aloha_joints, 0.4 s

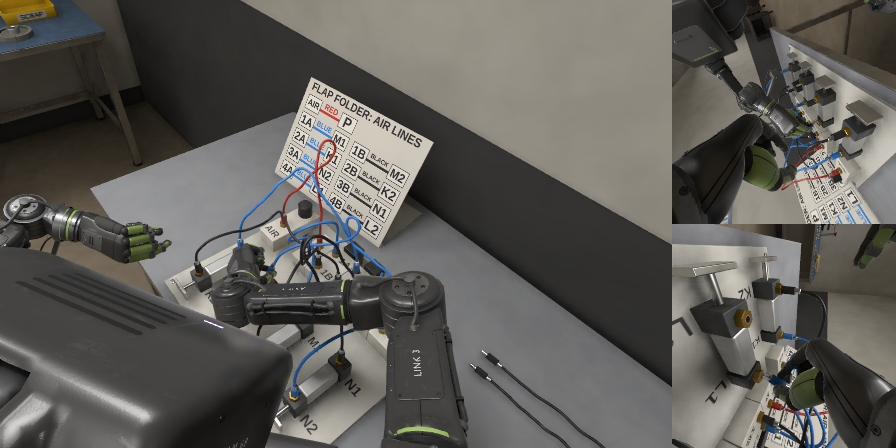R joints 76 2 -106 91 12 -77 36, 535 73 89, 64 -46 -61, 58 82 0, 0, tips 15 36 124, 17 57 125, 6 45 62, -10 44 56, -22 42 51. L joints 34 62 -33 82 -41 73 18, 505 281 177, 71 -62 -34, 66 76 0, 11, tips 15 -28 124, 15 -66 125, 6 -43 74, -10 -40 66, -21 -39 60. Torso joints 460. Base. Camera -16 -129 826, 70 8 -71, 17 -98 6
[0.588, 1.074, -0.571, 1.426, -0.710, 1.276, 0.308, 0.12, 0.015, -0.028, 0.124, 0.015, -0.066, 0.125, 0.006, -0.043, 0.074, -0.010, -0.040, 0.066, -0.021, -0.039, 0.060, 1.327, 0.040, -1.847, 1.584, 0.216, -1.348, 0.633, 0.00, 0.015, 0.036, 0.124, 0.017, 0.057, 0.125, 0.006, 0.045, 0.062, -0.010, 0.044, 0.056, -0.022, 0.042, 0.051, 0.460, 0.000, 0.000, 0.000]

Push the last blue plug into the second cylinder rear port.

[0.588, 1.074, -0.571, 1.426, -0.710, 1.275, 0.308, 0.12, 0.015, -0.028, 0.124, 0.015, -0.065, 0.125, 0.006, -0.044, 0.074, -0.010, -0.040, 0.066, -0.021, -0.039, 0.060, 1.328, 0.040, -1.847, 1.584, 0.217, -1.348, 0.633, 0.00, 0.016, 0.050, 0.119, 0.019, 0.042, 0.119, 0.006, 0.045, 0.062, -0.010, 0.044, 0.056, -0.022, 0.042, 0.051, 0.460, 0.000, 0.000, 0.000]
